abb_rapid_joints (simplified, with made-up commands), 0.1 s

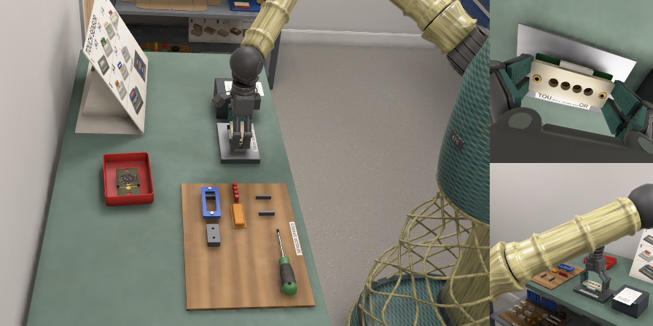R joints 124 43 40 110 -74 -60 -124, 702 -257 43, 0 0 -100, -8 -100 0, 107. Torso joints 626. Base. Camera 1035 1084 1066, -20 -75 -63, -98 18 10
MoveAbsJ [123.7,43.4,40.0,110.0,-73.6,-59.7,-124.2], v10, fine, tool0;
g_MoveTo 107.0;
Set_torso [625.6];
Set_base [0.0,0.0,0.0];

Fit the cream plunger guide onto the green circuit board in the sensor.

MoveAbsJ [123.4,43.3,39.9,109.9,-73.8,-59.4,-124.1], v30, fine, tool0;
g_MoveTo 97.3;
